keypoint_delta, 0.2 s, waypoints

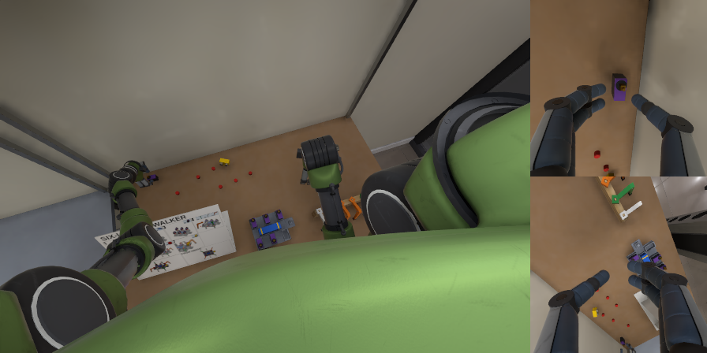R 145 687 290, 2 99 -13, -15 -12 -98, 25, tips 0 -22 146, 12 21 147, -12 21 147. L -556 938 385, -5 98 20, -22 -21 95, 36, tips 0 27 146, 12 -26 147, -12 -26 147. Base. Camera 1006, 0 93 38, 100 0 0

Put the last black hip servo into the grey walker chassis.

R500500500500501505499500496t500500499i500500500m500500500 L500520503502501496500499504i500500500m500500500 B500500500
